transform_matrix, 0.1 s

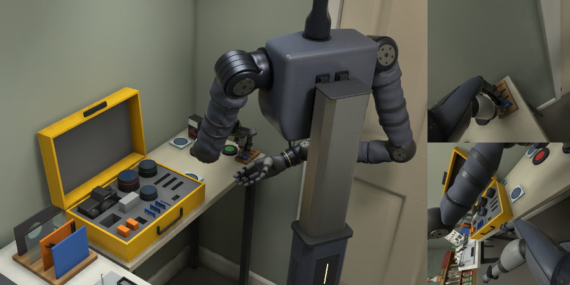R 174 112 161, -51 86 -9, 78 42 -46, 96, tips 15 -12 123, 21 106 124, 4 106 125, -13 107 122, -28 104 102. L 485 -11 39, 1 -1 -100, -54 84 -1, 3, tips 15 -37 126, 24 -56 126, 6 -54 126, -10 -40 66, -21 -39 59. Base. Camera -1264 837 1290, 79 -32 -53, -36 -93 3
right matrix: 0.359 0.783 -0.507 0.174 0.303 0.416 0.857 0.112 0.883 -0.461 -0.088 0.161; gripper: 0.096; thumb: 0.015 -0.012 0.123; index: 0.021 0.106 0.124; middle: 0.004 0.106 0.125; ring: -0.013 0.107 0.122; little: -0.028 0.104 0.102
left matrix: -0.839 -0.544 0.010 0.485 -0.544 0.839 -0.007 -0.011 -0.005 -0.011 -1.000 0.039; gripper: 0.003; thumb: 0.015 -0.037 0.126; index: 0.024 -0.056 0.126; middle: 0.006 -0.054 0.126; ring: -0.010 -0.040 0.066; little: -0.021 -0.039 0.059
base: 0.000 0.000 0.000

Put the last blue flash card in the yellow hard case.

right matrix: 0.359 0.783 -0.507 0.174 0.303 0.416 0.857 0.112 0.883 -0.462 -0.088 0.161
left matrix: -0.839 -0.544 0.011 0.486 -0.544 0.839 -0.007 -0.012 -0.005 -0.012 -1.000 0.039; gripper: 0.000; thumb: 0.015 -0.041 0.124; index: 0.024 -0.050 0.126; middle: 0.006 -0.051 0.126; ring: -0.010 -0.041 0.066; little: -0.021 -0.039 0.060
